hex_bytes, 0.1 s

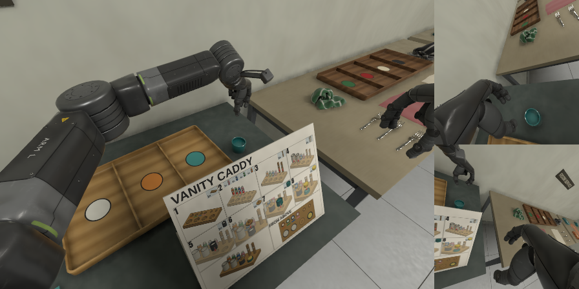R 352 260 280, 0 100 0, 9 0 100, 66, tips 15 7 124, 23 87 126, 6 87 125, -10 40 66, -22 39 59. L 77 388 565, 0 100 0, -43 0 -90, 42, tips 15 -19 124, 24 -75 125, 6 -75 126, -10 -40 66, -21 -39 59. Base. Head 14 43. Camera 597, -1 71 71, 100 1 0

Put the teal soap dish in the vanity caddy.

80080080080080080050E80080080080080080080080080080080080080080080080080188080080080063C80084D8008007C08008007C0800800800800800800800800800800800800
